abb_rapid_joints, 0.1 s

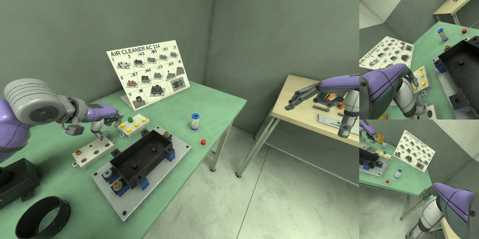R joints 109 91 -58 116 99 -71 1, 438 -349 1052, 0 0 -100, 90 43 -1, 96, tips 15 -12 123, 23 106 124, 6 106 125, -10 41 66. L joints 74 66 -39 124 59 -72 19, 501 242 936, 10 12 -99, -89 46 -3, 13, tips 17 -27 106, 17 -67 108, 6 -43 74, -10 -41 65. Torso joints 380. Base. Head 0 41. Camera 186 1 1267, 75 0 -66, 0 -100 0
T_ROB_R: MoveAbsJ [109.0,91.2,-58.4,116.5,99.0,-71.4,1.2], vmax, fine, tool0;
T_ROB_R: g_MoveTo 96.0;
T_ROB_R: Set_thumb [15.3,-12.4,123.0];
T_ROB_R: Set_index [23.2,106.4,124.0];
T_ROB_R: Set_middle [6.0,105.9,125.5];
T_ROB_R: Set_ring [-9.9,40.6,66.0];
T_ROB_L: MoveAbsJ [74.2,66.2,-38.9,124.2,58.9,-71.9,19.4], vmax, fine, tool0;
T_ROB_L: g_MoveTo 13.0;
T_ROB_L: Set_thumb [17.0,-27.1,106.2];
T_ROB_L: Set_index [17.2,-66.6,107.9];
T_ROB_L: Set_middle [6.5,-43.5,73.9];
T_ROB_L: Set_ring [-9.9,-40.7,65.5];
Set_torso [379.6];
Set_base [0.0,0.0,0.0];
Set_head [0.1,41.2];

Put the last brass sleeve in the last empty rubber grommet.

T_ROB_R: MoveAbsJ [109.0,91.3,-58.5,116.3,99.0,-71.4,1.0], vmax, fine, tool0;
T_ROB_R: Set_thumb [15.3,-12.4,123.1];
T_ROB_R: Set_index [23.1,105.8,124.6];
T_ROB_R: Set_middle [6.0,105.7,125.4];
T_ROB_R: Set_ring [-9.9,40.6,66.1];
T_ROB_L: MoveAbsJ [74.3,66.0,-38.9,124.3,58.8,-72.0,19.5], vmax, fine, tool0;
T_ROB_L: Set_thumb [16.9,-27.0,106.2];
T_ROB_L: Set_index [17.2,-66.5,107.9];
T_ROB_L: Set_middle [5.7,-44.0,73.9];
T_ROB_L: Set_ring [-9.9,-40.7,64.9];
Set_base [0.0,8.8,-1.2];
